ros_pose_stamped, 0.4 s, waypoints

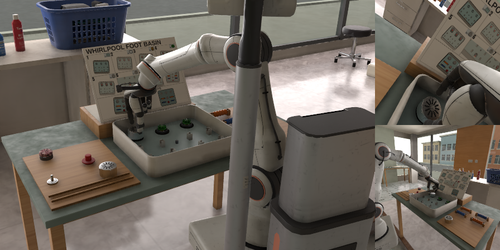R 649 219 72, 3 -1 -100, 100 7 3, 40, tips 21 24 177, 21 109 178, 9 62 105, -14 57 93, -30 56 84. Base. Camera -795 582 754, 84 -34 -42, -36 -93 2
pose: {position: {x: 0.6489, y: 0.2195, z: 0.0724}, orientation: {x: 0.681, y: 0.732, z: 0.006, w: 0.013}}
gripper: {position: 0.0400}
thumb: {thumb_x: 0.0212, thumb_y: 0.0239, thumb_z: 0.1765}
index: {index_x: 0.0214, index_y: 0.1087, index_z: 0.1780}
middle: {middle_x: 0.0090, middle_y: 0.0616, middle_z: 0.1054}
ring: {ring_x: -0.0138, ring_y: 0.0570, ring_z: 0.0934}
little: {little_x: -0.0302, little_y: 0.0561, little_z: 0.0836}
base: {forward: 0.0000, left: 0.0000, turn_left: 0.000}

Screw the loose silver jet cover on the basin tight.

pose: {position: {x: 0.6499, y: 0.2188, z: 0.0734}, orientation: {x: 0.560, y: 0.829, z: 0.012, w: 0.009}}
gripper: {position: 0.0409}
thumb: {thumb_x: 0.0211, thumb_y: 0.0240, thumb_z: 0.1764}
middle: {middle_x: 0.0090, middle_y: 0.0616, middle_z: 0.1053}
ring: {ring_x: -0.0140, ring_y: 0.0581, ring_z: 0.0919}
little: {little_x: -0.0302, little_y: 0.0552, little_z: 0.0848}
